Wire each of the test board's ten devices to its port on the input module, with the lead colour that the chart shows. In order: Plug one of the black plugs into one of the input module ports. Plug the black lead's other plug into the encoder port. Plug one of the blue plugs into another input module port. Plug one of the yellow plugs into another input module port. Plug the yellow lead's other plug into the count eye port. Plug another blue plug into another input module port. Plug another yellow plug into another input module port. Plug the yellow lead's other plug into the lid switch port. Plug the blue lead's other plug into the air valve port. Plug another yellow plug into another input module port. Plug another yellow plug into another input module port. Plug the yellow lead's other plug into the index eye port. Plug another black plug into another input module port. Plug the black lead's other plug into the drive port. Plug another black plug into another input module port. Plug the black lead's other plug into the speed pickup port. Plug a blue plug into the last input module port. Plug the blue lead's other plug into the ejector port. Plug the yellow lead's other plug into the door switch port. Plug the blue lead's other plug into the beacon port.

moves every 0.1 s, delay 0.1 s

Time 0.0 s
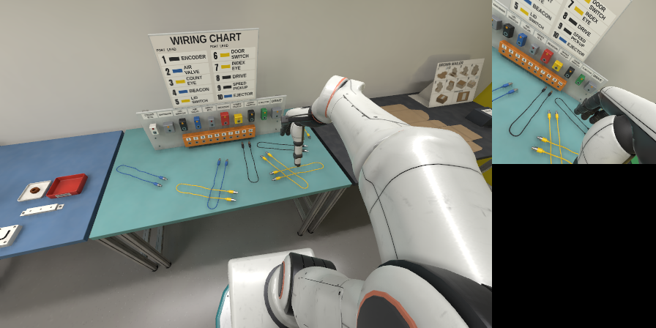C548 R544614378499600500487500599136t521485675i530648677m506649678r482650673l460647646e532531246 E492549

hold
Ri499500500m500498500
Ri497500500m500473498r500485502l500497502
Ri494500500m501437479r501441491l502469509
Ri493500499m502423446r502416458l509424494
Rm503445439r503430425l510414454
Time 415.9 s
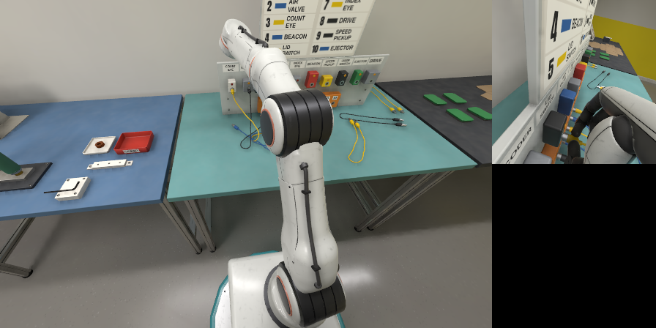C549 R526599447496592538600501508001t523550654i526581656m509564589r486561579l469559572e524546316 E492549

Rt500499500
Rt500498500i499502500
Rt500498500i499502500
Rt501494501i499507500m500499503r500499502l500499502
Rt501492501i499509500m500498509r500499505l500498505
Rt501495500i499507500m500497511r500498505
Ri500503500m500499510r500498509l501498507
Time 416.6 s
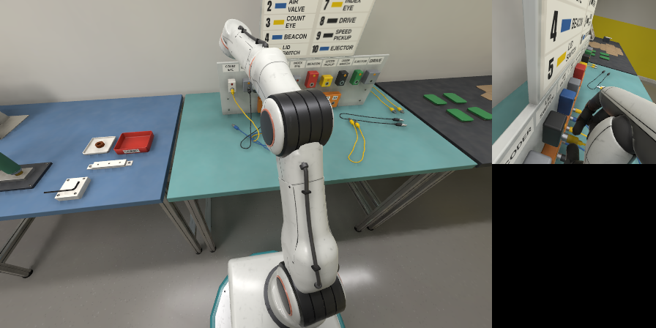C549 R526599447496592538600501508011t524543655i525589656m509562595r486559583l469558575e524546316 E492549

Rm500500507r500499506l501500505
Rm500501505r500500505l500501504
Rr500500503l500500502
Rr500500503l500500502
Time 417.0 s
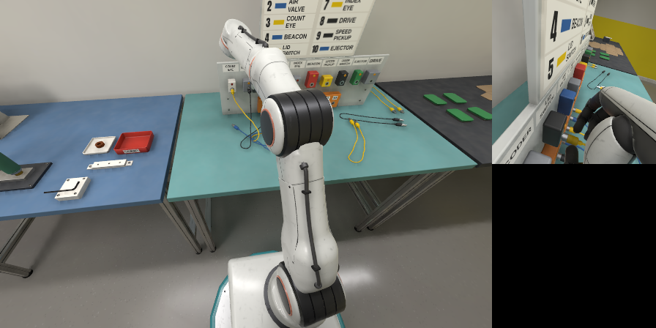C549 R526599447496592538600501508013t524543654i525591657m509562604r486558590l469557581e524546316 E492549

hold
Rr500499502l501499501
Rr500499501l501499501
hold
Rl500499501
R501497498
R501488494
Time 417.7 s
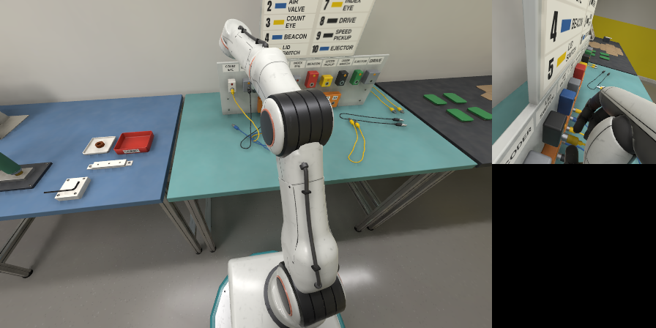C549 R526599447496592538600501508013t524543654i525591657m509562605r486557594l470555584e524546316 E492549

R501479486500499500500
R497476472500497500500
R492480461500495500500
R488486457500493500500
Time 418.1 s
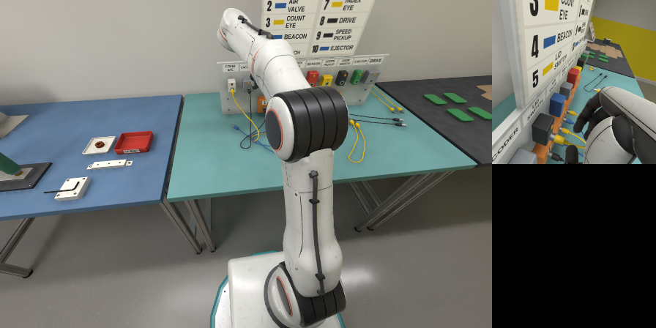C549 R524590436495592538599501513013t524543654i525591657m509562605r486557594l470555584e526539304 E492549

R485490457499492500500
R484491456499491500500
R483490456499491500500
R477493460499492500500
